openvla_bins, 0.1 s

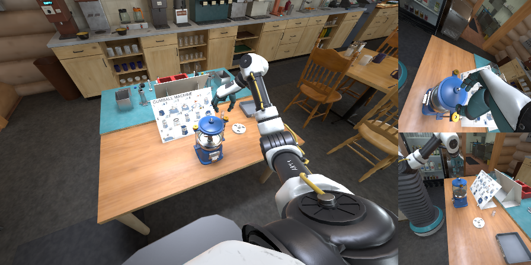R 113 -110 711, 0 67 74, -100 -3 3, 40, tips 15 19 125, 24 74 125, 6 74 125, -10 40 66, -21 39 59. Base. Head -25 48. Camera 838, 0 -67 -74

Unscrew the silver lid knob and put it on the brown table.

128 128 128 128 128 128 105 128 128 128 128 128 128 128 128 128 128 128 128 128 128 128 129 120 130 128 128
